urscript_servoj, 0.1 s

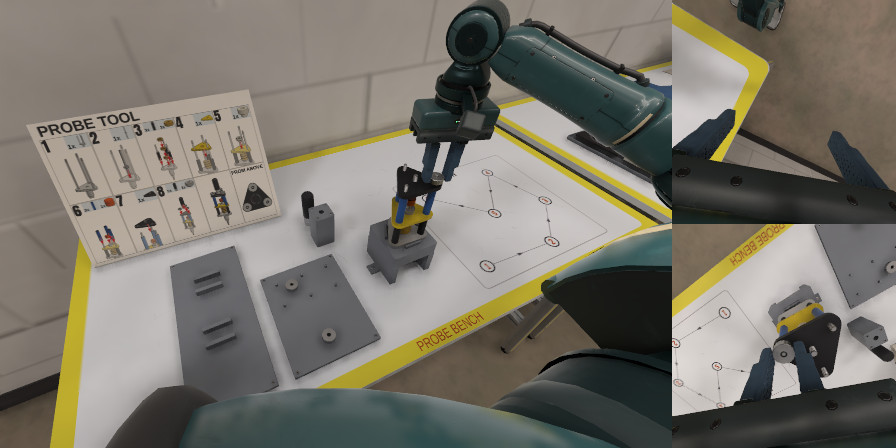R joints 61 70 -47 108 85 -108 53, 412 -374 1040, 0 0 -100, 33 94 0, 25. L joints 92 96 -98 136 -94 86 -123, 278 361 967, 0 -1 -100, -29 96 -1, 110. Torso joints 426. Base. Head -26 46. Camera 102 -35 1355, 63 -30 -72, -43 -90 0
servoj([1.0715, 1.2164, -0.8133, 1.8768, 1.4919, -1.8891, 0.9227]) # right
rq_move(198) # right
servoj([1.5997, 1.6786, -1.7032, 2.3769, -1.6441, 1.4978, -2.1464]) # left
rq_move(0) # left
set_torso([0.426])
set_base([0.000, 0.000, 0.0000])
set_head([-0.4498, 0.7978])

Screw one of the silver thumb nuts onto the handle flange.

servoj([1.0697, 1.2157, -0.8109, 1.8766, 1.4911, -1.8900, 0.9792]) # right
rq_move(255) # right
set_base([0.000, 0.000, 0.0002])
